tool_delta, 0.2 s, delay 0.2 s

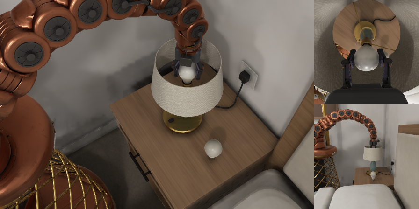R 53 862 655, 0 100 0, 97 0 -23, 57. Camera 1129, -4 85 53, 100 5 0

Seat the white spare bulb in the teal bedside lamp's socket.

R499500502500500570512
